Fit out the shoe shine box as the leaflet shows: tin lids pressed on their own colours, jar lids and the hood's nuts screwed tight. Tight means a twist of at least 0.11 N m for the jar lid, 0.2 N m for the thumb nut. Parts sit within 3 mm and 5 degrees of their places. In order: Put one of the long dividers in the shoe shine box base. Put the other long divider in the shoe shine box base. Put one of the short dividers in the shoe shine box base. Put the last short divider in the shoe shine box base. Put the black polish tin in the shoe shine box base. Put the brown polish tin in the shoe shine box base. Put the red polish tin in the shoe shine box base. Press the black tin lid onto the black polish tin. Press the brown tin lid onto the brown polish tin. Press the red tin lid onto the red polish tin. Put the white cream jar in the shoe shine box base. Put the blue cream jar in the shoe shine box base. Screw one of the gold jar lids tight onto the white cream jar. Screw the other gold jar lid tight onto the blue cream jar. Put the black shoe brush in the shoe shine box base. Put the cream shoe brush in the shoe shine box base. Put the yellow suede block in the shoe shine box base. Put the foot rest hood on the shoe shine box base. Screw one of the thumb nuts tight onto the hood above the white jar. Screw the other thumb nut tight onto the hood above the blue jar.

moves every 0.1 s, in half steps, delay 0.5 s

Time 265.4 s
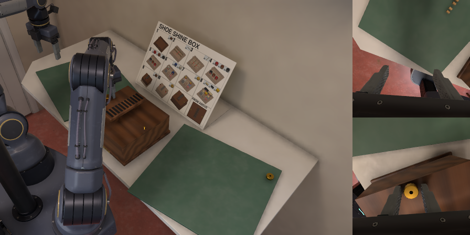C545 R444700477500600500578499563035e455614404 L384674508500600500590500457080e353601438

R501500499500388500500
R501498499500390500500
R500498497500390500500e524512505
R500498497501388501500
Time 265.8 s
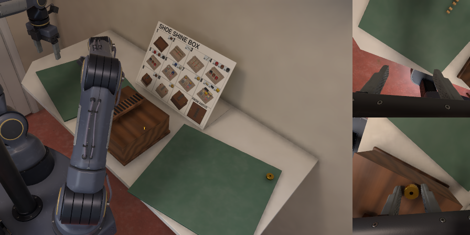C545 R444700477500600500496500600035e463616406 L384674508500600500590500457080e353601438

R500498497500390500500
R501498496500388500500
R500500497500396500465
R501500496500436500500
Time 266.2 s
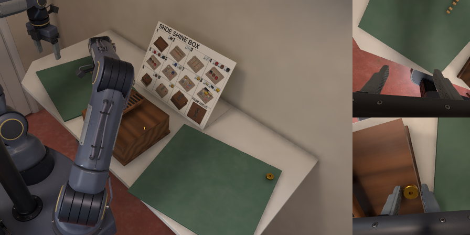C545 R444700478500600500429500571035e468618407 L384674508500600500590500457080e353601438

R500498497500478500500
hold
hold
hold
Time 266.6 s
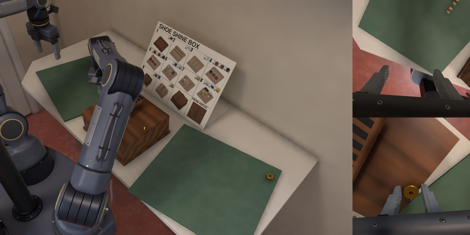C545 R444700477500600500400500494035e474621408 L384674508500600500590500457080e353601438

hold
hold
R500498497501548501500
R500498497501594501500
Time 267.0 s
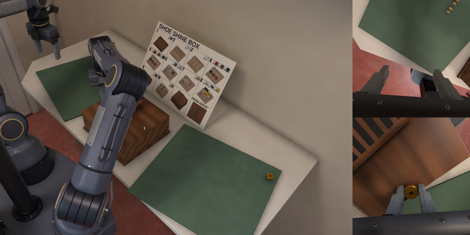C545 R444700477500600500403500476025e476622408 L384674508500600500590500457080e353601438

R500498497500610500500
R501498496500610500500
R501498496500612500500e465482492
R501498496500610500500
R499498496500612500500
R499498496500612500500
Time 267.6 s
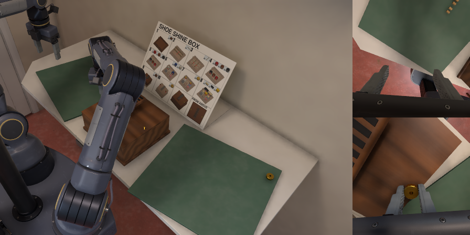C545 R444700477499600500401499511025e474621408 L384674508500600500590500457080e353601438

R499498496500612500500
R500498497499610499500
R500496497499610499500
R500496497500612500500
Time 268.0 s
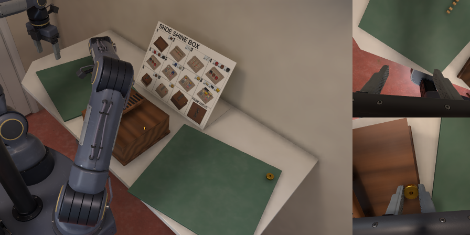C545 R444700477499600500441499581025e467617406 L384674508500600500590500457080e353601438

R500498497500612500500
R500498497500610500500
R500498497500612500500
R500498497500610500500e459498498
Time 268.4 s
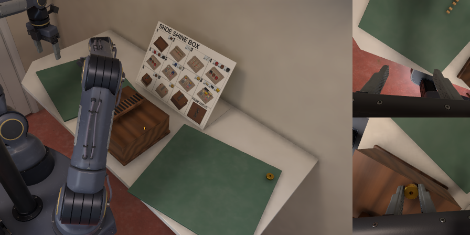C545 R444700477500600500522500598025e461615405 L384674508500600500590500457080e353601438

R500498497500610500500
R499498499500610500500
R500498497500612500500
R500498497500610500500
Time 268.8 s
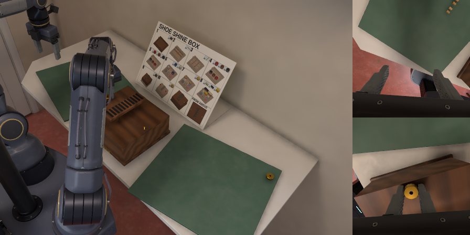C545 R444700477500600500592500539025e452614404 L384674508500600500590500457080e353601438

R500498497500612500500
R500498497500612500500
R500498497500612500500
R500498497500612500500e456512504
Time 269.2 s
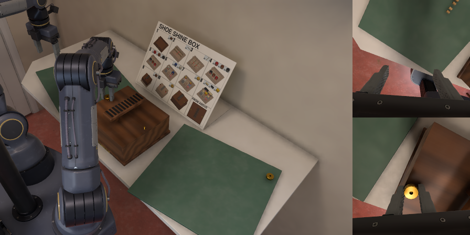C545 R444700477500600500594500466025e446613404 L384674508500600500590500457080e353601438

R500498497499610499500
R500498497499610499500
R500498497500612500500
R500498497500612500500
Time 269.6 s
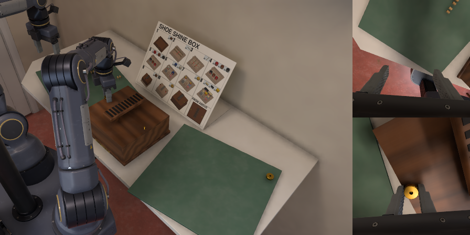C545 R444700477500600500538500408025e438614404 L384674508500600500590500457080e353601438

R500498497500610500500
R500498497500608500500
R500498497500612500500e462524507
R500498497500602500515
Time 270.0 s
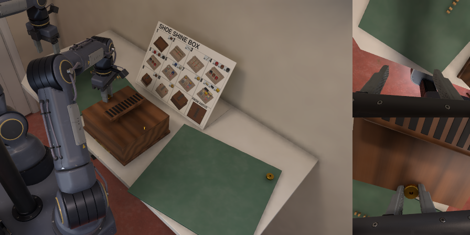C545 R444700477500600499456499410025e430617404 L384674508500600500590500457080e353601438

R500496497499564499510
R500496497499520499500
hold
hold
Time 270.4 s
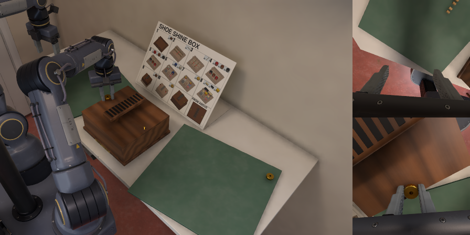C545 R444700477499600500403499474025e422620405 L384674508500600500590500457080e353601438

hold
R500500497501492499500
R500498497501454499500
R500496497500412500500
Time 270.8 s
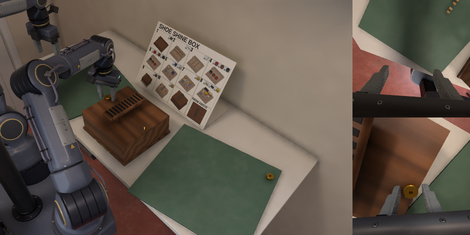C545 R444700477500600500403500522040e418624406 L384674508500600500590500457080e353601438

R501498496500392500500
R500498497500390500500
R500498497500390500500e531486498
R500498497499392501500
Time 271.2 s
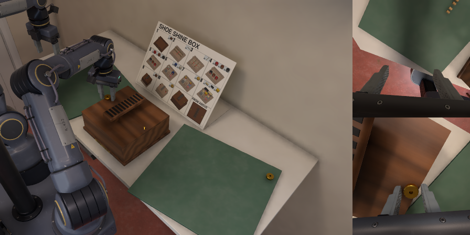C545 R444700478500600500402500520035e418623406 L384674508500600500590500457080e353601438

R500498497500388500500
R501498499501390501500
R500498497500388500500
R500498497500388500500
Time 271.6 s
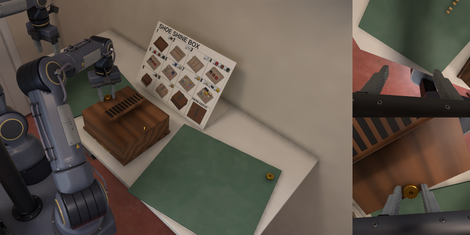C545 R444700477500600500415500448035e425619404 L384674508500600500590500457080e353601438

R500496497500390500500
R500498497500390500500e530494502
R500498497500388500500
R499500496500390500500
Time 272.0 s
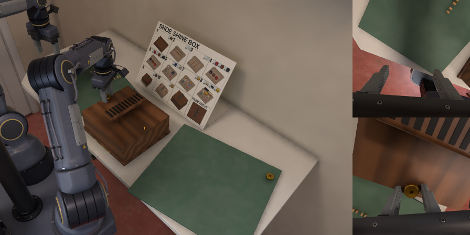C545 R444700477500600500481500402035e432616404 L384674508500600500590500457080e353602438

R501500496500390500500
R501498496500392500500
R500500497500390500500
R500500497500388500500
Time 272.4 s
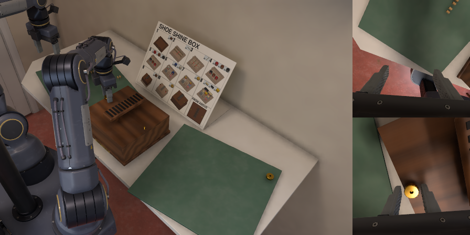C545 R444700477501600500562500421035e440614404 L384674508500600500590500457080e353601438

R500498497500388500500
R500498497500390500500e528504503
R500498497500388500500
R500498497500390500500
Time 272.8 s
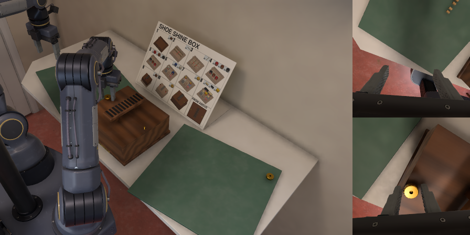C545 R444700477501600500600500493035e448613404 L384674508500600500590500457080e353601438

R501498496500390500500
R500498497500392500500
R500500497500390500500
R500500497500388500500
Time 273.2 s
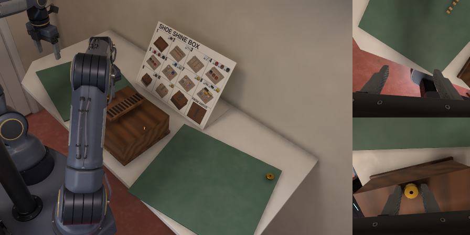C545 R444700477500600500571500570035e456614404 L384674508500600500590500457080e353601438

R500500497500388500500
R500498497501388501500e524512505
R501498499501390501500
R500498497500388500500
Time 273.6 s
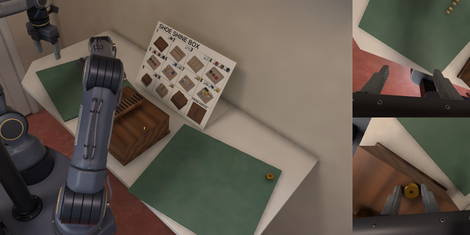C545 R444700477500600500496500600035e463615405 L384674508500600500590500457080e353601438

R499498496500390500500
R497500497500396500465
R500500497500436500500
R500498497500478500500
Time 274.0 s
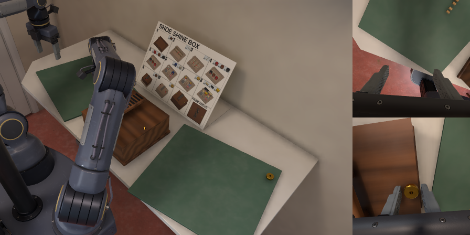C545 R444700477500600500422500563035e470618407 L384674508500600500590500457080e353601438

hold
hold
hold
hold
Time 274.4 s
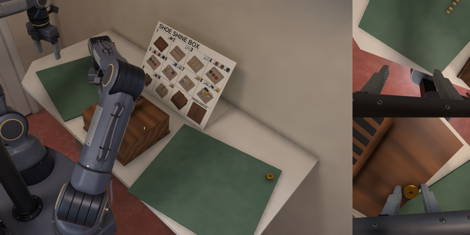C545 R444700477500600499402500480035e476622408 L384674508500600500590500457080e353601438

hold
R500498497501546501500
R500498497501594501500
R499498496500610500500
R499498496500610500500
R499498496500608500500
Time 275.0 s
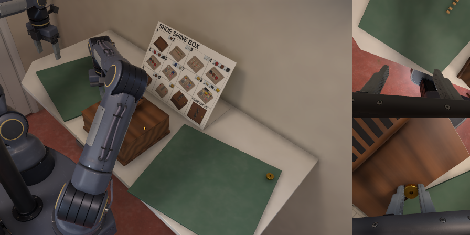C545 R444700477500600499403500476024e476622408 L384674508500600500590500457080e353601438

R499498496500612500500
R500498497500610500500e465486495
R500500497500610500500
R500500497500612500500
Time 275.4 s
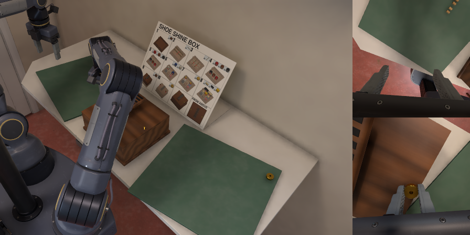C545 R444700477499600500405499532023e472620407 L384674508500600500590500457080e353601438

R500500497500612500500
R500500497500608500500
R499500499500608500500
R499500499500612500500
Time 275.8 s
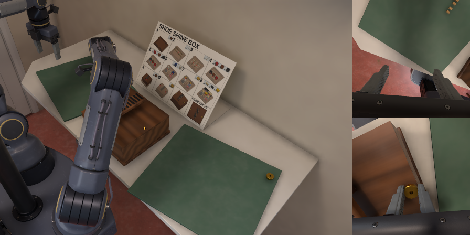C545 R444700477499600501460499592023e466616406 L384674508500600500590500457080e353601438

R499500499500612500500
R499500499500612500500
R499500499500610500500e460500499
R499500499500610500500
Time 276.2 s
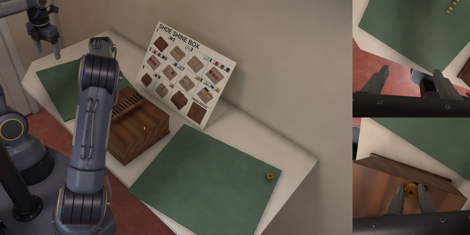C545 R444700477500600501542499591023e459614405 L384674508500600500590500457080e353601438

R499500499500612500500
R500498497500610500500
R500498497500612500500
R500498497500612500500e459506501
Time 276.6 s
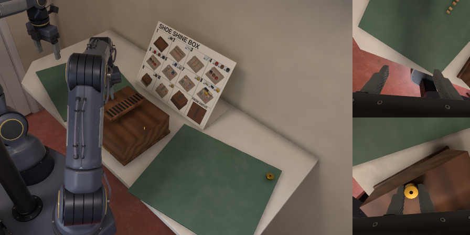C545 R444700477501600500596499529023e452613404 L384674508500600500590500457080e353601438

R499498499500612500500
R500498497500610500500
R500498497500612500500
R500498497501610499500
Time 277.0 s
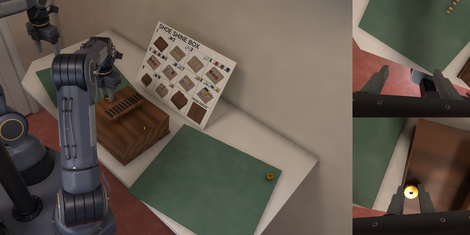C545 R444700477501600500580499440023e442614404 L384674508500600500590500457080e353601438

R500498497501612499500
R500498497500610500500
R501498499500612500500e459520506
R501498499500612500500
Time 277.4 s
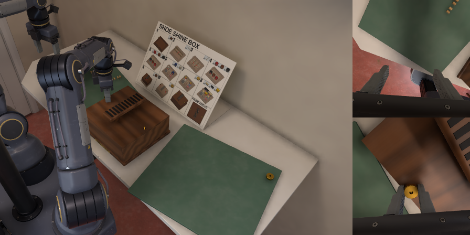C545 R444700477500600499518499402023e436615404 L384674508500600500590500457080e353601438

R501500499501608499500
R501500499501568499500
R500500497500526500500
hold
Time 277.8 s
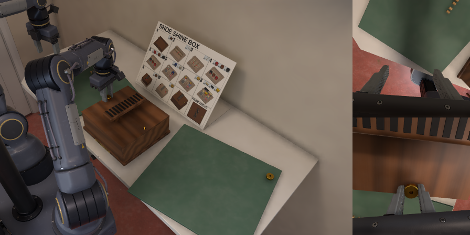C545 R444700477500600500439499421023e428618404 L384674508500600500590500457080e353601438

hold
hold
hold
R501500496500526500500
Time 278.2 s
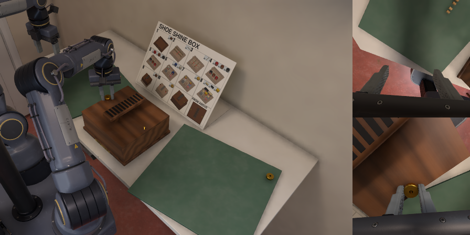C545 R444700478500600500402500478025e421621405 L384674508500600500590500457080e353601438

R501500496500550500500
R500500497500536500500
R500500497500516500500
hold
hold
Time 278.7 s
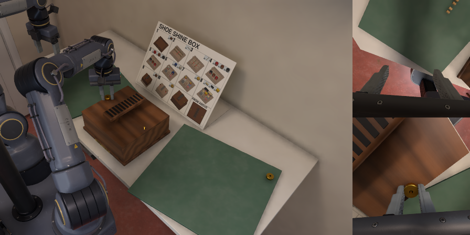C545 R444700478499600500401499483024e421621405 L384674508500600500590500457080e353601438

R500500497500522500500
R500500497500542500500e474520505
R500500497500544500500e450542509
R500500497501526499500
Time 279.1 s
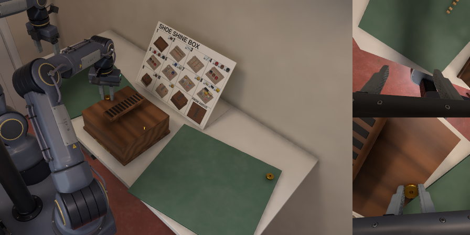C545 R444700478499600500400499503024e420622406 L384674508500600500590500457080e353601438

hold
hold
hold
R500500497500500500515
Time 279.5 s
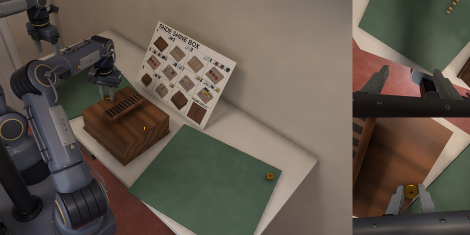C545 R444700478499600500402499522025e417624406 L384674508500600500590500457080e353601438

R500500497500500500510
hold
hold
hold
hold
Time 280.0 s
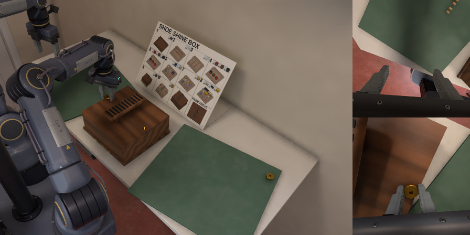C545 R444700478500600500404500529025e413628407 L384674508500600500590500457080e353601438

hold
hold
hold
R500480494e493502498
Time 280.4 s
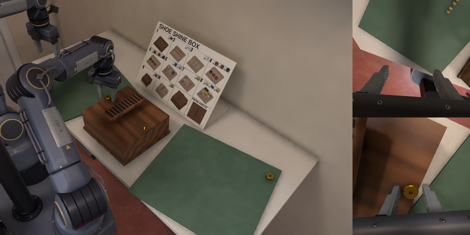C545 R444700478500600500404500529038e413628407 L384674508500600500590500457080e353601438

R502460493e494498494
R514448489500492500500e509486492
R536444482500480500509
R564452468500466500500
R584466457500452500500
R597478450500446500500
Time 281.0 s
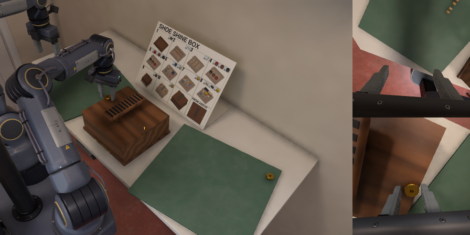C545 R445698477500600500404500529035e412628407 L384674508500600500590500457080e353601438

R601486449500444500500
R600494450500444500500e558470488
R598498452500444500500e558476491
R595500452499444499500
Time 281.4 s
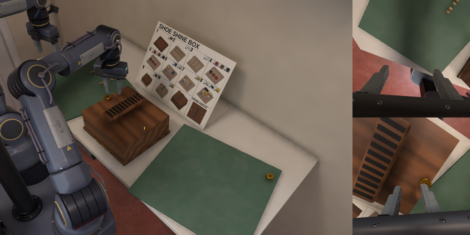C545 R454687473500600500401500510035e417622404 L384674508500600500590500457080e353601438

R593500455499444499500
R594500456500444500500
R595502460500444500500
R598504458500444500500
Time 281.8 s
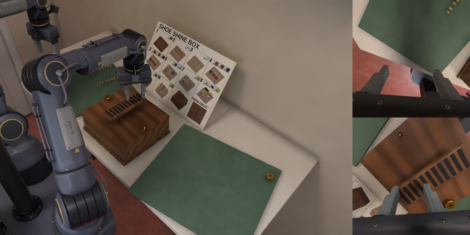C545 R476685463499600500405499468044e430614400 L384674508500600500590500457080e353601438

R598506458501444499500
R597508453501444499500
R594506450500444500500
R594502453500446500500e564508491
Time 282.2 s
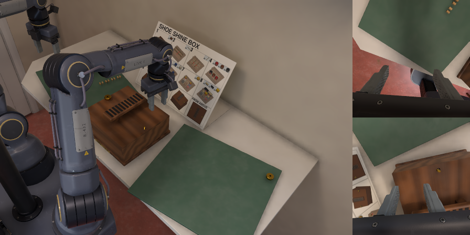C545 R497685453499600500427499432044e444609397 L384674508500600500590500457080e353601438

R597504453500444500500e565512495
R594506456500444500500
R594510456501444499500
R597514453501444499500
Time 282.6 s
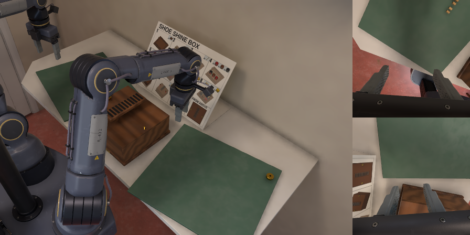C545 R519687444500600500462500408044e460608394 L384674508500600500590500457080e353601438

R593516455500446500500
R595520455500444500500
R594524456501444499500
R594524453501446499500
